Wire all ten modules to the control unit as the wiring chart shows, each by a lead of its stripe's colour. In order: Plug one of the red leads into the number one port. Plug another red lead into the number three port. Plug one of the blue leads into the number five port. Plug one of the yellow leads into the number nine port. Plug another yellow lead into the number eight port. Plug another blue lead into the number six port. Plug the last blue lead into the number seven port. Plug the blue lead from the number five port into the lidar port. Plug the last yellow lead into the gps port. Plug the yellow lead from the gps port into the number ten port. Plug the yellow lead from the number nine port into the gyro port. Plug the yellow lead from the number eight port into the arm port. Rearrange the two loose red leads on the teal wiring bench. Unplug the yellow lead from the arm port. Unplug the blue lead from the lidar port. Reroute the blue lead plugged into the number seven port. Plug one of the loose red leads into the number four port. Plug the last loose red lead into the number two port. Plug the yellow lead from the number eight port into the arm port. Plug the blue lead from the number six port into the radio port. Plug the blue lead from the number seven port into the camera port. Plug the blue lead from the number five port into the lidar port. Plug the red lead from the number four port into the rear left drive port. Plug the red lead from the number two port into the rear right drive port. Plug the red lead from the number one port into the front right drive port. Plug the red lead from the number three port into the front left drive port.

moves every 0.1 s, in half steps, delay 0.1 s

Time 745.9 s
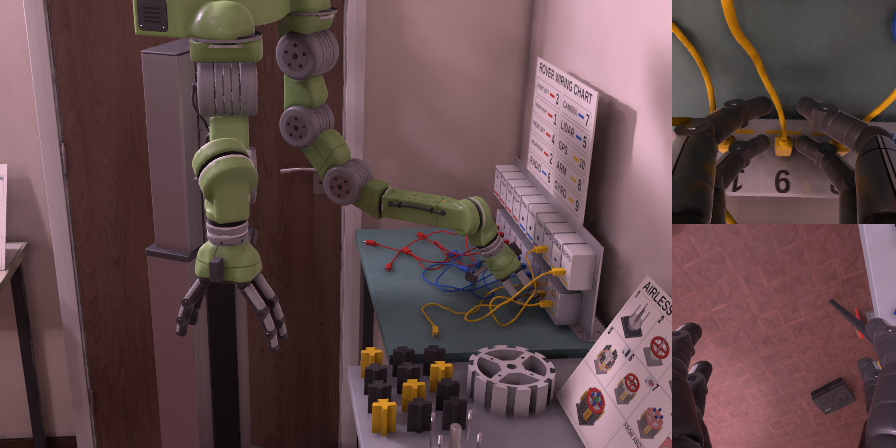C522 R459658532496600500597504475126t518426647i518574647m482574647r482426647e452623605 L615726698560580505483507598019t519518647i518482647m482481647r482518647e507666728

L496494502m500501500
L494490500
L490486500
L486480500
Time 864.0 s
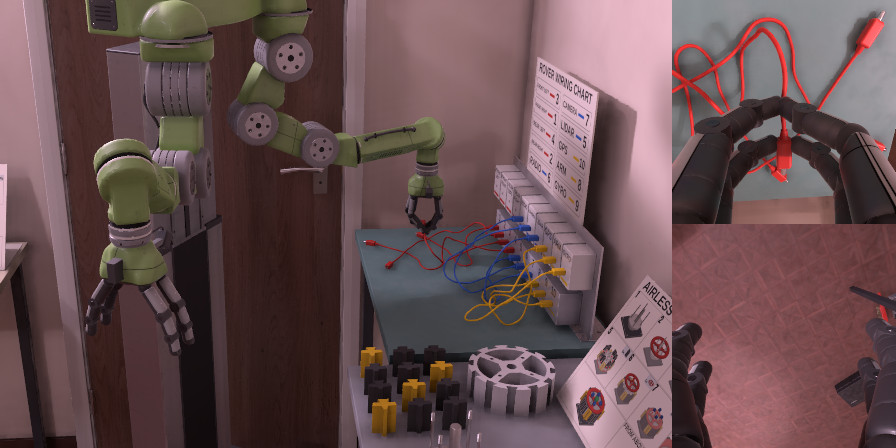C522 R425658530496600500594504466126t518426647i518574647m482574647r482426647e425623603 L556715774500600503400500499000t519501645i518493647m482489646r482512646e488647744

L520480508500536500500
L520478508500538500500
L520478508498538500500
L520480508498536500500
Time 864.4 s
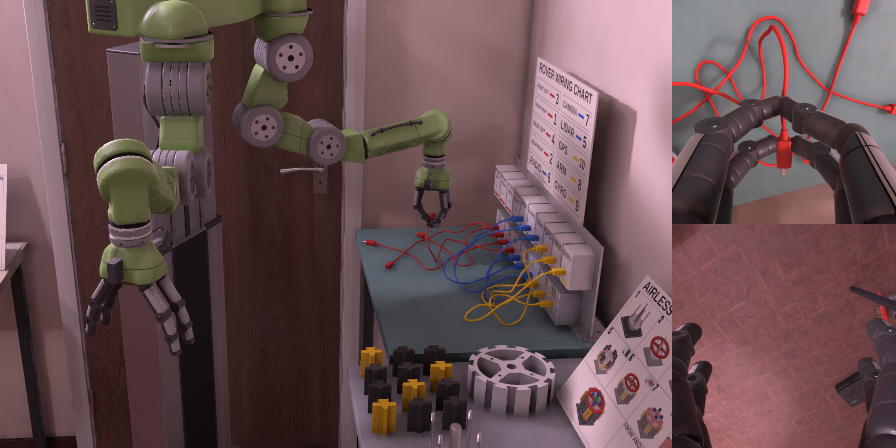C522 R425658530496600500594504466126t518426647i518574647m482574647r482426647e425623603 L561710777501600503404500527000t519501645i518493647m482489646r482512646e492646746

L520480510500536500500
L520478510500536500500
L522478508500536500500
L522482508500538500500
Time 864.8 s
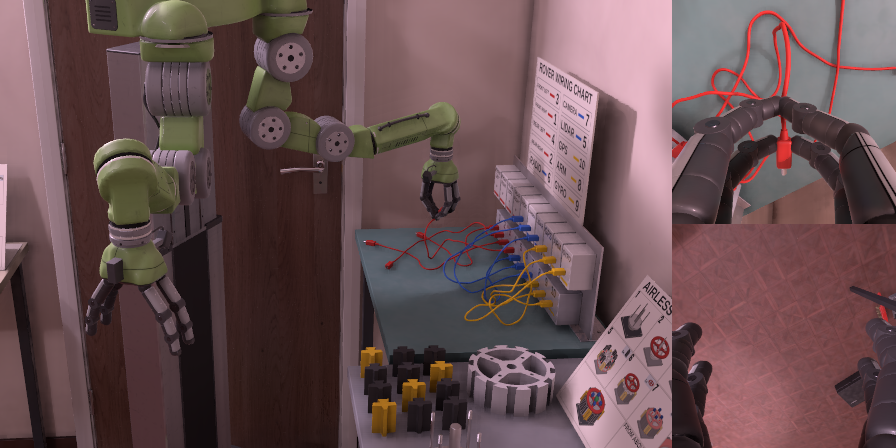C522 R425658530496600500594504466126t518426647i518574647m482574647r482426647e425623603 L566706779501600502413500548000t519501645i518493647m482489646r482512646e496645747

L522484506500538500500
L524484506500536502500
L526486506502536502500
L528488505502536502500
